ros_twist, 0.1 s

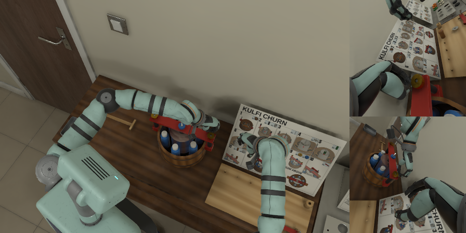R 574 -242 291, 0 0 -100, 47 88 0, 42, tips 12 12 104, 17 66 105, 4 67 105. L 597 -78 205, 1 -1 -100, -79 62 -1, 0, tips 10 -40 98, 16 -47 102, 4 -48 102. Base. Camera 64 -360 1352, 38 33 -86, 61 -79 -4

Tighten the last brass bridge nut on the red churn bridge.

right_twist: {linear: {x: -0.002, y: -0.004, z: 0.000}, angular: {x: 0.00, y: 0.00, z: 0.00}}
right_gripper: {position: 0.042}
right_thumb: {thumb_x: 0.000, thumb_y: 0.000, thumb_z: 0.000}
right_index: {index_x: 0.000, index_y: 0.000, index_z: 0.000}
right_middle: {middle_x: 0.000, middle_y: 0.000, middle_z: 0.000}
left_twist: {linear: {x: 0.000, y: 0.000, z: 0.000}, angular: {x: -0.03, y: 0.00, z: -0.14}}
left_gripper: {position: 0.000}
left_thumb: {thumb_x: -0.005, thumb_y: -0.010, thumb_z: 0.003}
left_index: {index_x: -0.001, index_y: -0.029, index_z: 0.023}
left_middle: {middle_x: 0.000, middle_y: 0.000, middle_z: 0.000}
cmd_vel: {linear: {x: 0.000, y: 0.000}, angular: {z: 0.00}}
